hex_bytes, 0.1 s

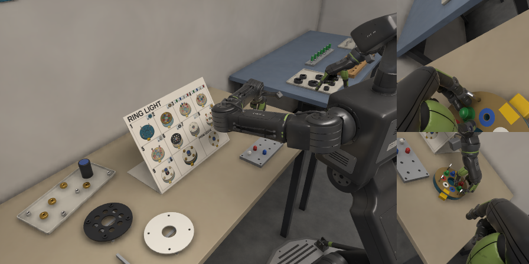R 556 575 1177, -1 100 -1, -98 -1 22, 72, tips 15 -12 123, 15 105 124, 7 44 75, -10 40 66, -21 39 60. L 273 738 1234, 0 100 1, -39 1 -92, 19, tips 15 -30 124, 24 -64 125, 6 -64 125, -10 -42 59, -22 -41 54. Base. Camera 1614, -1 55 83, 100 2 0

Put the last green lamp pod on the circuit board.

80080080080080080040E8008008008008008008008008008008008008008008007FB7FE7F4800800800CD980080080080080080080080080080080680C7FE80080C800800800
